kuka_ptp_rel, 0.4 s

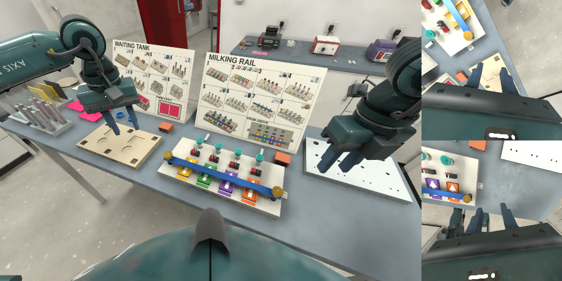R joints 88 71 -71 133 -78 103 61, 318 -267 185, 0 0 -100, 4 -100 0, 38. L joints 95 51 -82 106 -84 100 -99, 443 226 188, 0 0 -100, -43 90 0, 38. Torso joints 404. Base. Head 0 45. Camera 110 0 474, 70 0 -71, 0 -100 0

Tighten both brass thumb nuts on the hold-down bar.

END
